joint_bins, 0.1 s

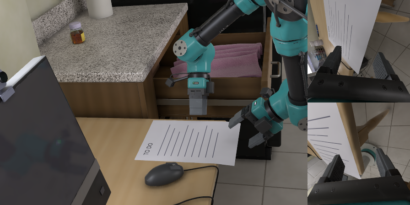R joints 5 62 68 11 57 -21, 728 -234 770, -9 49 -87, 15 -85 -50, 72. L joints -33 66 121 -126 60 73, 555 -128 782, 76 14 -64, -63 -11 -77, 72. Camera 273 873 1452, 43 -77 -47, -90 -42 -13

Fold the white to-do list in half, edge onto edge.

128 128 128 128 128 128 195 131 130 125 126 127 127 195
